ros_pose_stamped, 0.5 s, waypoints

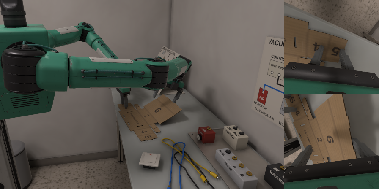R 687 6 95, -35 19 -92, 91 -19 -38, 110. L 531 201 16, 9 0 -100, 1 100 0, 43. Base. Camera 117 -922 541, 40 84 -36, 91 -42 1
right_pose: {position: {x: 0.6871, y: 0.0058, z: 0.0950}, orientation: {x: -0.767, y: -0.609, z: 0.076, w: 0.187}}
right_gripper: {position: 0.1100}
left_pose: {position: {x: 0.5306, y: 0.2008, z: 0.0155}, orientation: {x: 0.004, y: 0.999, z: 0.000, w: 0.043}}
left_gripper: {position: 0.0430}
base: {forward: 0.0000, left: 0.0000, turn_left: 0.000}

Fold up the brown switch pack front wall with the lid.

right_pose: {position: {x: 0.6218, y: 0.0090, z: 0.1240}, orientation: {x: -0.743, y: -0.662, z: 0.075, w: 0.073}}
right_gripper: {position: 0.0776}
left_pose: {position: {x: 0.5316, y: 0.2019, z: 0.0084}, orientation: {x: -0.001, y: 0.999, z: 0.000, w: 0.046}}
base: {forward: 0.0000, left: 0.0001, turn_left: 0.000}
